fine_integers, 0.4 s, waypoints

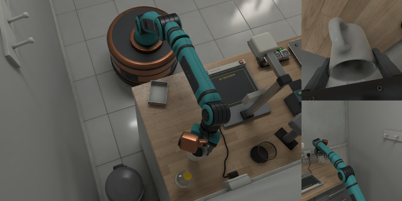R 1055 -110 123, 31 -27 -91, 66 75 0, 79. Camera 1198 -385 1208, -35 14 -92, 33 94 1
105495,-11024,12335,9720,25619,-2094,7858

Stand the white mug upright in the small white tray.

88765,-13674,13664,7912,26105,-1659,6535
